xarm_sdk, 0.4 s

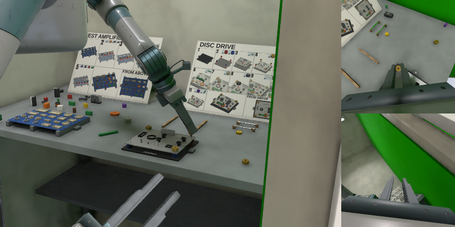R 221 -215 169, 81 36 46, 59 -43 -69, 30. L 500 337 54, 50 -2 -87, -4 -100 0, 18. Base. Camera 23 -802 512, 32 89 -31, 94 -33 1
right.set_servo_cartesian([220.9, -214.9, 169.3, -56.2, -34.1, -86.4])
right.set_gripper_position(200)
left.set_servo_cartesian([499.9, 337.4, 53.5, 179.8, -30.0, -2.3])
left.set_gripper_position(118)
base.move(0.0, 0.0, 0.0)

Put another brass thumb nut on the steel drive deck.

left.set_servo_cartesian([499.4, 337.1, 43.4, 179.9, -30.0, -2.4])
left.set_gripper_position(0)
base.move(-0.1, 0.1, 0.0)
